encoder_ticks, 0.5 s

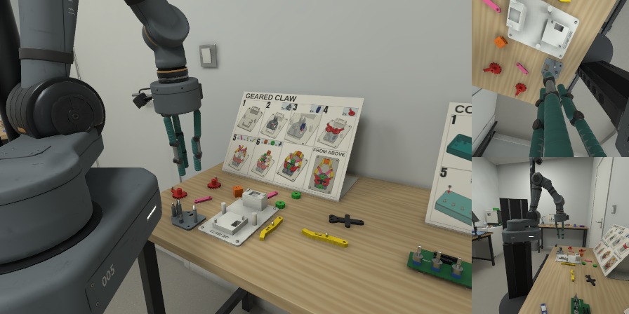R joints -106 49 4 138 -8 38 12, 149 365 152, 3 9 -100, 55 -83 -6, 29. Torso joints 746. Base. Camera 324 -262 399, -9 94 -34, 100 8 -4
841,2608,2090,3620,1961,2483,2185,29,746,0,0,2048

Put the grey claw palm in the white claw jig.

910,2338,2155,3568,1927,2532,2097,29,746,0,0,2048
